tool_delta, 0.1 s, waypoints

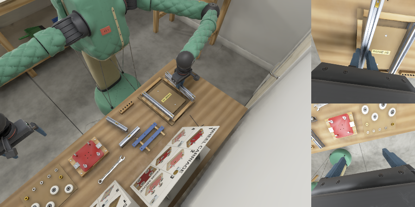R -481 697 210, 0 100 0, -67 0 -74, 110. L 156 870 622, 0 100 -1, -76 0 -64, 20. Base. Camera 974, 1 87 49, 100 -2 0

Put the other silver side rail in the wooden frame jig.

R500500500500500500500 L483504508500498491492 B500500500
